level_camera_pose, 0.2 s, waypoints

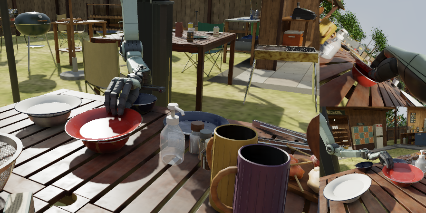R -125 341 977, -23 65 -72, -20 -76 -62, 0, tips 20 50 147, 26 67 149, 5 64 149, -16 69 145. Camera 421, 0 31 95, 100 0 0
R469585494477565428480424438000t500500500i500500500m500500500r500500500

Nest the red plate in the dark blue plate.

R469575495476561424482420442000t504529486i500482492m501490495r501498499
